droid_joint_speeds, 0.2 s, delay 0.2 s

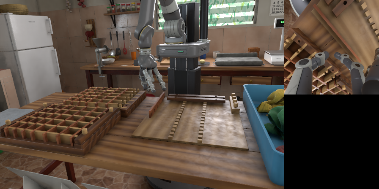R joints 0 27 5 129 -12 27 -59, 469 32 121, 1 0 -100, 48 88 0, 15, tips 0 -20 176, 30 125 157, 0 18 178, -30 124 157. Torso joints 830. Base. Camera 1355 626 418, -78 -55 -30, -56 82 -6

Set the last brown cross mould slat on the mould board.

[-0.08, 0.09, 0.17, 0.01, -0.21, -0.03, -0.89, 0.90, 0.000, 0.000, 0.000, 0.000, 0.000, 0.000, 0.000, 0.000, 0.000, 0.000, 0.000, 0.000, 0.003, 0.000, 0.000, 0.00]
